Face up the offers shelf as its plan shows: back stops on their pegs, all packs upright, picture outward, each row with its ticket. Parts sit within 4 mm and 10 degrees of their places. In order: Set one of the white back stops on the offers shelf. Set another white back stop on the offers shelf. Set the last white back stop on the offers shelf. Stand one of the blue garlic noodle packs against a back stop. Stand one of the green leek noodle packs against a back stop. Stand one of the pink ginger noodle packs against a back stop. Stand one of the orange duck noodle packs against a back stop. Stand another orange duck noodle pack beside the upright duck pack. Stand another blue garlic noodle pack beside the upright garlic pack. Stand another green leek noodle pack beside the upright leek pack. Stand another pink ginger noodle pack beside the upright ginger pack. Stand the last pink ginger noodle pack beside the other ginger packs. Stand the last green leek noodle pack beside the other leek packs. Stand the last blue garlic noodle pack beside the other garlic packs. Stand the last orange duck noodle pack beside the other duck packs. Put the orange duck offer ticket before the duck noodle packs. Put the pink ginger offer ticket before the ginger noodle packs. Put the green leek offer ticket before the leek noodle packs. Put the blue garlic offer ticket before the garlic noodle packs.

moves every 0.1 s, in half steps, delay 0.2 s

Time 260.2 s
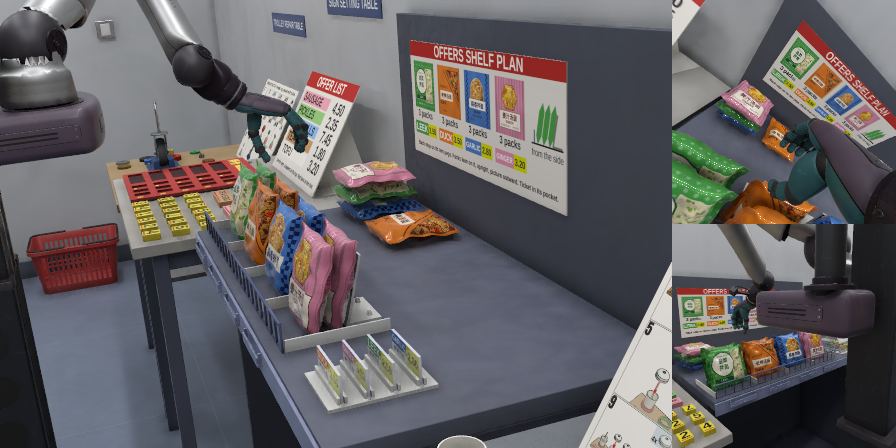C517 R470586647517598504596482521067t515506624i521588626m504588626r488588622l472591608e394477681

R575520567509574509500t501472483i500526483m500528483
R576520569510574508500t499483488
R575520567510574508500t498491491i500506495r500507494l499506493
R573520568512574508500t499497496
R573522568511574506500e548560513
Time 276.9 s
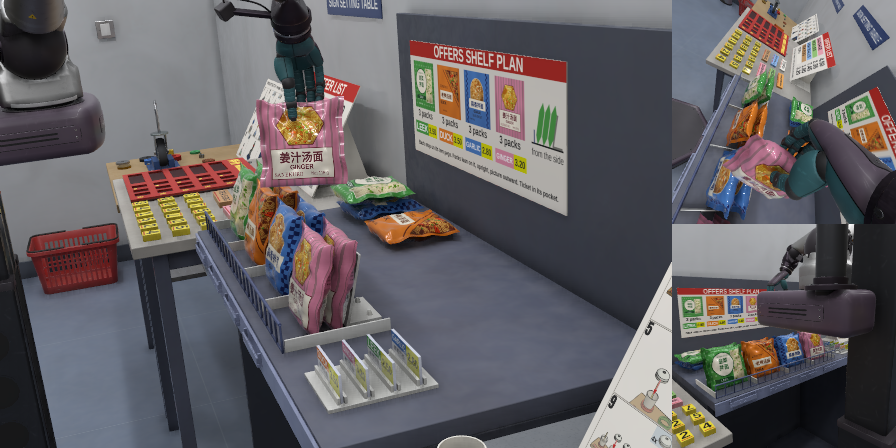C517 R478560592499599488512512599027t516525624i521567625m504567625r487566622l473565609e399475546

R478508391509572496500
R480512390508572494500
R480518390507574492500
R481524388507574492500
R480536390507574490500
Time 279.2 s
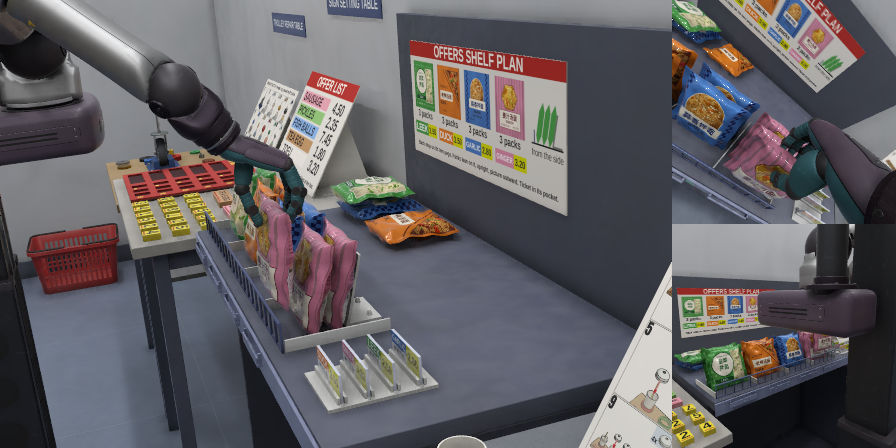C517 R470589545505600500594496535027t515525624i521567625m504567625r487566622l472565609e375483534

hold
hold
R500516504
R500534509497500499500
R500552509
R499558507
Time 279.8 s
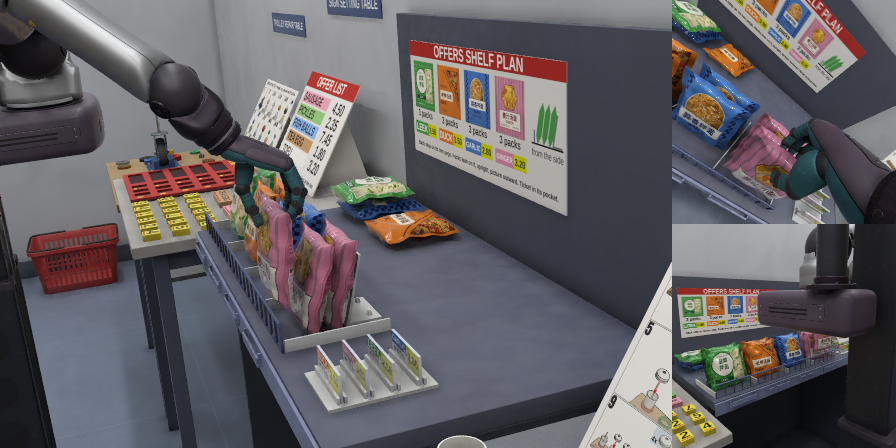C517 R470590545505600499594496535027t515525624i521567625m504567625r487566622l473565609e376484534

R499556503497502499500
R499546503
R499532503
R497520503
hold
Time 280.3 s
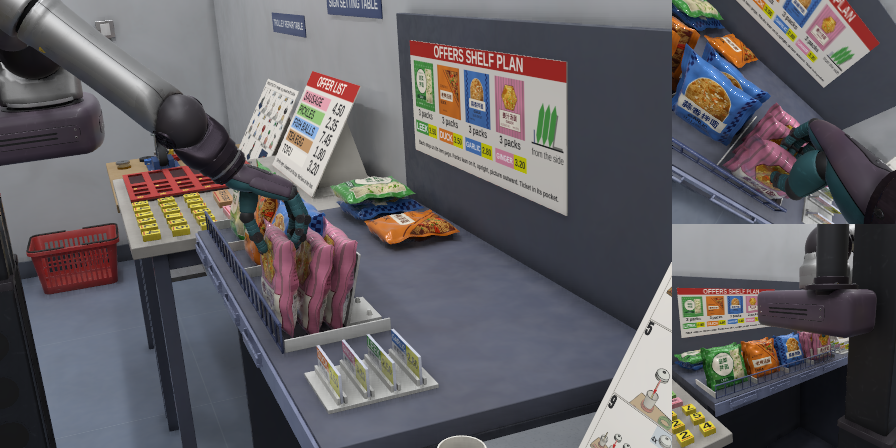C517 R471602546505600498594496535027t515525624i521567625m504567625r487566622l473565609e379491531

hold
R498500501
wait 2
R496502502t498517496i500491498m501495499r500497499l500499500
R494502501t499500500i500499500m500499500r500499500l499500500
R493502499t500498500i500502500m500502500r500502500l500502500
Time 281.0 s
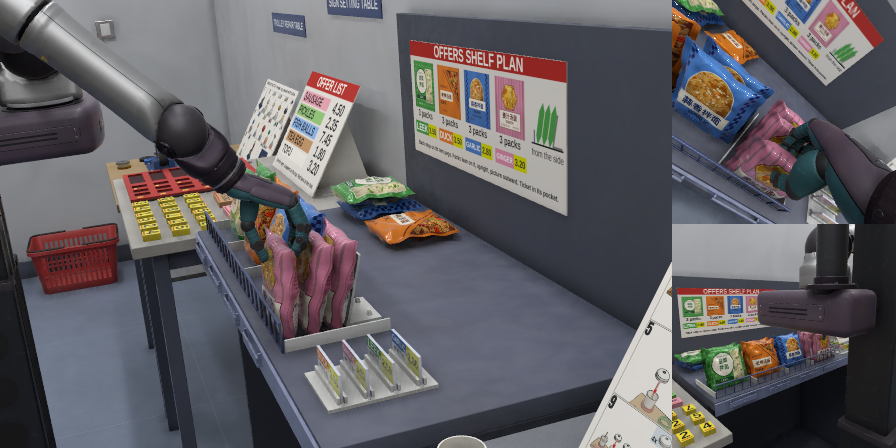C517 R471603546505600498594496534027t515525624i521567625m504567625r487566622l473565609e379492531

R493500499t500497499i500504500m500505500r500505500l500504500
R498490501t500493499i500509500m500509500r501506500l500512500
R502478504i500510500m500508500r500508500
R505468506t500497500i500504500m500504500
R507462506
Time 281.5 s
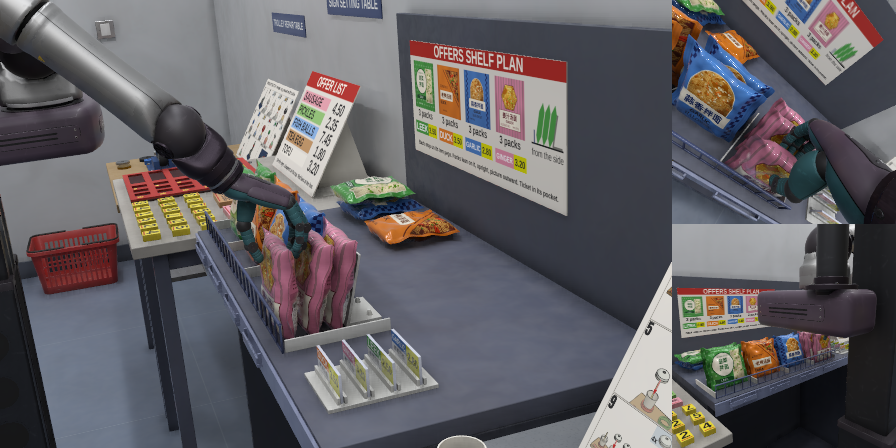C517 R470602545505600498594496534043t515517624i521576625m504575625r488573622l472575609e378491531

R507450506m500499500
R506438504t500501500
R503430501i500499500
R501432502
R498446501
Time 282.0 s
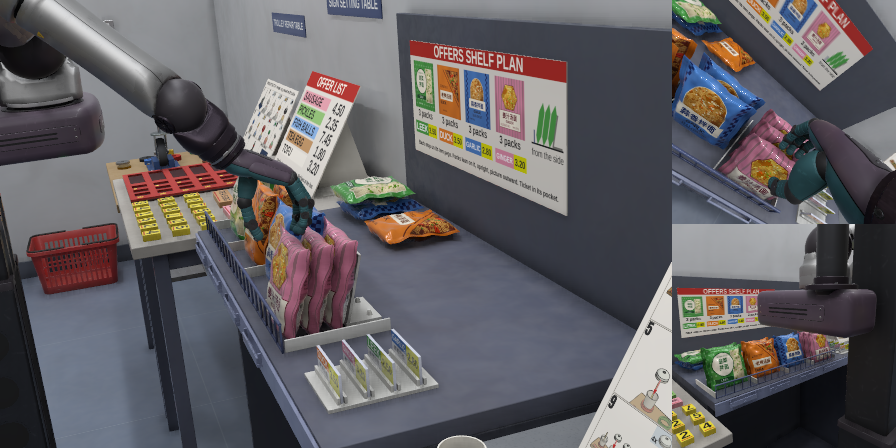C517 R471592546505600498594496534043t515518624i521576625m504575625r487576622l472577609e377483534

R497462503
R499478503
hold
R498496501
hold
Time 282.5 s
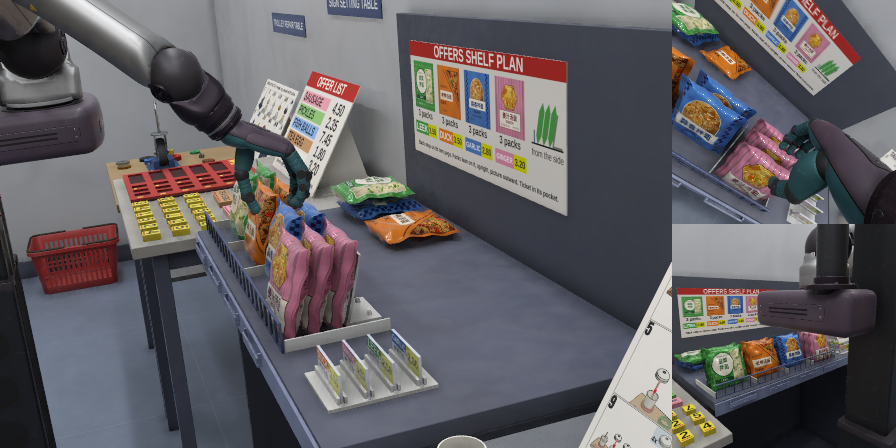C517 R471584546505600498594496534043t515518624i521575625m504575625r487576622l472577609e375478537

hold
R508502532500490500500t500488500i500513500m500513500r500512500l500512500
R517506565500480500500t500476500i500524500m500524500r500521500l501519497
R528510604499468503500t500470498i500529498m500529499r501527499l499527491
R534512630499460503500t500469493i500531490m500535490r500534490l498531481
R537514648499456503500t501470486i500529484m500529486r500531486l497527479
